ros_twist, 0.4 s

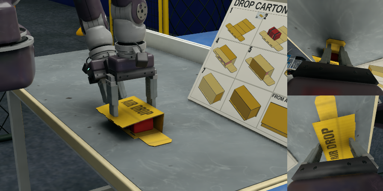R 385 -22 49, 0 0 -100, -100 1 0, 86. L 392 83 19, 1 -50 -86, 100 1 1, 27. Base. Camera -74 -965 416, 44 84 -31, 88 -47 -3

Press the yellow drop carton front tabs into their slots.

right_twist: {linear: {x: -0.009, y: 0.000, z: -0.023}, angular: {x: 0.00, y: 0.01, z: 0.00}}
right_gripper: {position: 0.080}
left_twist: {linear: {x: 0.000, y: 0.000, z: 0.000}, angular: {x: 0.00, y: 0.00, z: 0.00}}
left_gripper: {position: 0.026}
cmd_vel: {linear: {x: 0.000, y: 0.000}, angular: {z: 0.000}}
